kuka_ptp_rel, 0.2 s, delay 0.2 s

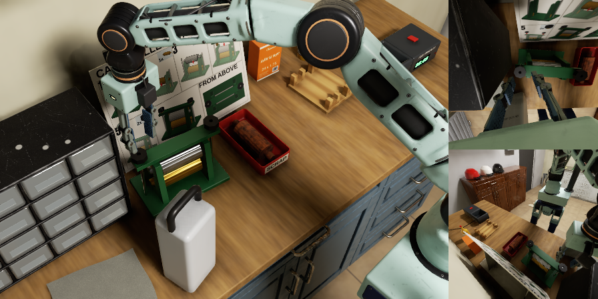R joints -11 53 27 57 -22 74 25, 623 252 1051, 0 0 -100, 15 -99 0, 45. Torso joints 430. Base. Camera -9 615 1876, 45 -44 -77, -68 -73 1

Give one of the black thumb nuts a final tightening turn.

PTP_REL {A1 2.55, A2 -2.02, A3 -0.04, A4 3.96, A5 0.46, A6 -1.89, A7 -1.38}
